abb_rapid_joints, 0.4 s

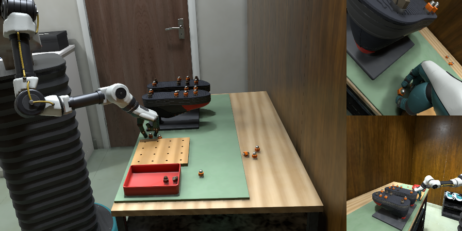R joints -15 22 103 5 -54 27, 372 -367 828, 0 0 -100, 96 -29 0, 12, tips 15 28 124, 15 66 125, 6 43 74, -10 40 66, -22 39 60. Torso joints 460. Base. Camera -90 -1588 1439, 39 84 -38, 89 -46 -9
MoveAbsJ [-14.8,21.9,103.3,5.1,-53.7,27.1], vmax, fine, tool0;
g_MoveTo 11.7;
Set_thumb [14.6,27.8,124.0];
Set_index [14.9,66.1,125.4];
Set_middle [6.2,42.9,73.8];
Set_ring [-10.2,40.1,66.2];
Set_little [-21.7,38.7,59.9];
Set_torso [460.2];
Set_base [0.0,0.0,0.0];

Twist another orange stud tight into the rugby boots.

MoveAbsJ [-14.8,21.7,102.6,4.9,-53.0,27.0], vmax, fine, tool0;
Set_thumb [14.7,27.6,124.0];
Set_index [14.7,65.6,125.3];
Set_middle [5.7,43.8,73.6];
Set_ring [-10.3,40.9,66.2];
Set_little [-21.4,38.7,60.0];
